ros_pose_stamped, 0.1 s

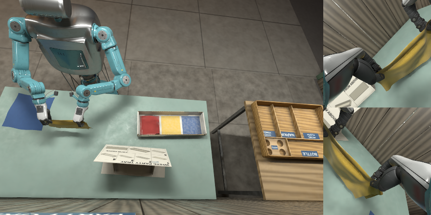R 561 -59 965, 21 3 -98, 97 14 21, 0, tips 16 32 124, 22 46 124, 4 46 125. L 562 127 966, 20 -3 -98, -97 14 -20, 0, tips 16 -30 124, 20 -45 124, 4 -45 125. Base. Camera 936 499 2076, -42 11 -90, -1 99 13
right_pose: {position: {x: 0.5611, y: -0.0586, z: 0.9648}, orientation: {x: 0.649, y: 0.753, z: 0.079, w: 0.069}}
right_gripper: {position: 0.0000}
right_thumb: {thumb_x: 0.0155, thumb_y: 0.0317, thumb_z: 0.1240}
right_index: {index_x: 0.0219, index_y: 0.0455, index_z: 0.1241}
right_middle: {middle_x: 0.0037, middle_y: 0.0456, middle_z: 0.1248}
left_pose: {position: {x: 0.5619, y: 0.1269, z: 0.9662}, orientation: {x: -0.650, y: 0.753, z: -0.077, w: 0.066}}
left_gripper: {position: 0.0005}
left_thumb: {thumb_x: 0.0157, thumb_y: -0.0298, thumb_z: 0.1238}
left_index: {index_x: 0.0203, index_y: -0.0451, index_z: 0.1238}
left_middle: {middle_x: 0.0042, middle_y: -0.0455, middle_z: 0.1247}
base: {forward: 0.0000, left: 0.0000, turn_left: 0.000}

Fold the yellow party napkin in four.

right_pose: {position: {x: 0.5591, y: -0.0586, z: 0.9568}, orientation: {x: 0.649, y: 0.753, z: 0.078, w: 0.069}}
right_thumb: {thumb_x: 0.0162, thumb_y: 0.0389, thumb_z: 0.1222}
right_index: {index_x: 0.0208, index_y: 0.0411, index_z: 0.1222}
right_middle: {middle_x: 0.0043, middle_y: 0.0443, middle_z: 0.1237}
left_pose: {position: {x: 0.5589, y: 0.1269, z: 0.9582}, orientation: {x: -0.650, y: 0.753, z: -0.076, w: 0.067}}
left_gripper: {position: 0.0000}
left_thumb: {thumb_x: 0.0159, thumb_y: -0.0364, thumb_z: 0.1222}
left_index: {index_x: 0.0200, index_y: -0.0415, index_z: 0.1225}
left_middle: {middle_x: 0.0044, middle_y: -0.0448, middle_z: 0.1243}
